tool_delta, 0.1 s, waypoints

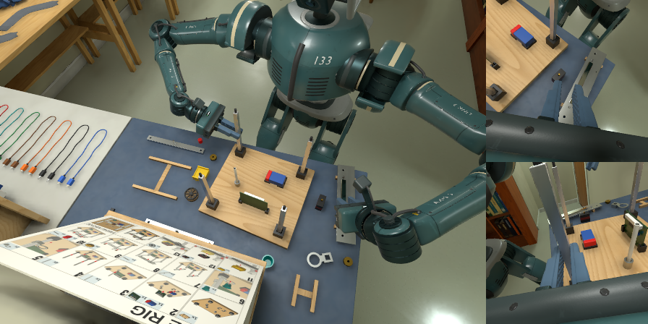R -58 664 507, 88 26 -40, -42 0 -91, 11. L 218 620 247, -6 77 64, 100 0 10, 17. Base. Camera 805, -5 86 51, 100 6 0

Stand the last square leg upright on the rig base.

R494500502500500500489 L500499500500500500500 B499500500
